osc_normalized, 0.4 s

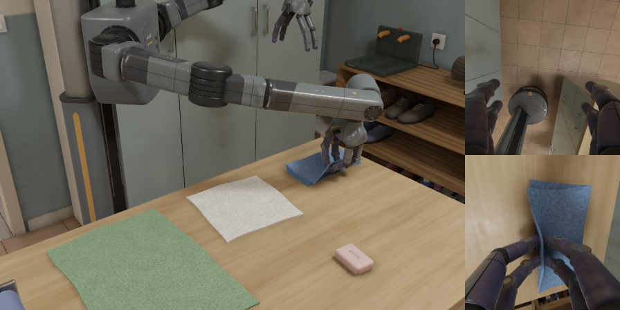R 745 -192 35, -19 19 -96, -67 69 26, 0, tips 22 -11 177, 22 8 178, -22 9 177, -22 -10 177. L 586 392 257, 0 0 -100, 76 -65 0, 151, tips 22 88 176, 22 -88 176, -22 -88 176, -22 88 176. Camera 627 -1550 759, -13 88 -46, 99 14 -1

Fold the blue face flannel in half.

[0.004, -0.002, -0.002, 0.000, 0.000, 0.000, 0.58, 0.000, -0.154, 0.025, 0.000, 0.219, 0.040, 0.000, 0.206, 0.036, 0.000, -0.201, 0.036, 0.000, 0.000, 0.000, 0.000, 0.000, 0.000, -1.00, 0.000, 0.000, 0.000, 0.000, 0.000, 0.000, 0.000, 0.000, 0.000, 0.000, 0.000, 0.000]
